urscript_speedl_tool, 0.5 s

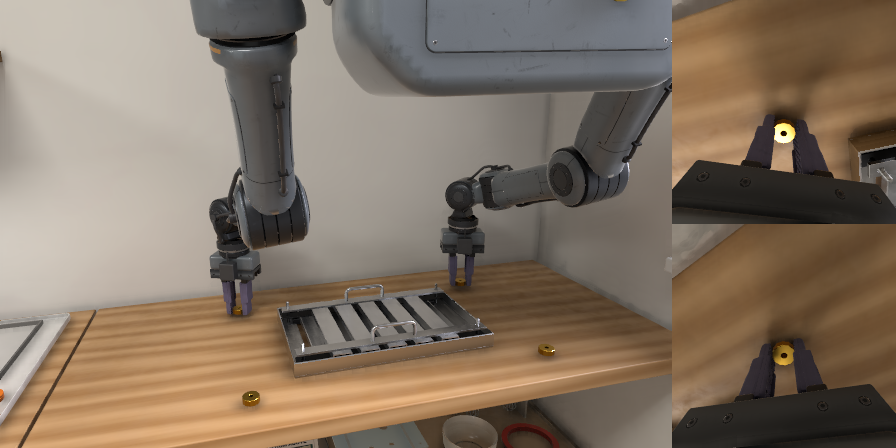R 286 436 1096, 0 100 0, 100 0 -9, 26. L -221 438 971, 0 100 0, 98 0 -21, 25. Base. Camera 458, -1 26 97, 100 3 0

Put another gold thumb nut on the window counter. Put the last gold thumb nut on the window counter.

speedl(in_tool([0.001, 0.002, 0.011, 0.00, 0.00, 0.00]), a=5) # right
rq_move(147) # right
speedl(in_tool([0.001, -0.001, 0.013, 0.00, 0.00, 0.00]), a=5) # left
rq_move(145) # left
set_base([0.000, 0.000, 0.000])
